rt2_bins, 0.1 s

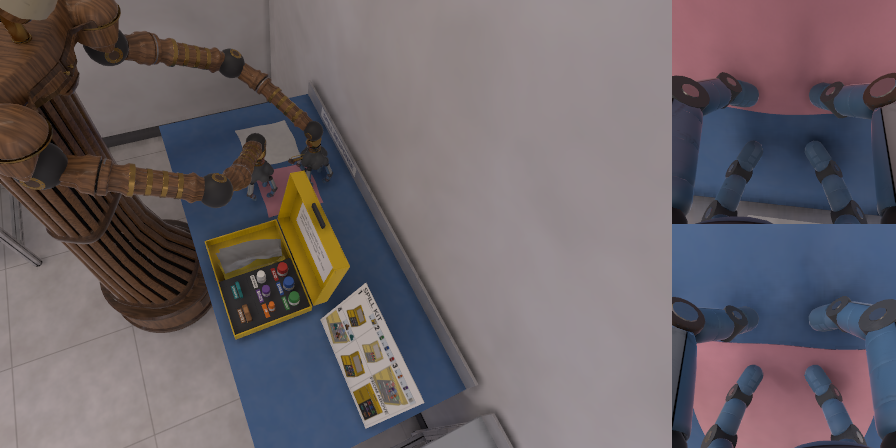R 548 192 845, 2 -13 -99, 33 94 -12, 72, tips 0 -46 179, 45 0 179, 0 45 179, -45 0 179. L 792 311 844, 10 -9 -99, -94 32 -13, 71, tips 0 46 179, 45 0 179, 0 -46 179, -46 0 179. Base. Camera 793 -830 2392, 6 50 -86, 99 7 11

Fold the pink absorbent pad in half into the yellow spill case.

0 128 128 128 128 128 128 161 128 128 128 128 128 128 128 128 128 128 128 128 128 128 128 128 128 128 162 128 128 128 128 128 128 128 128 128 128 128 128 128 128 128
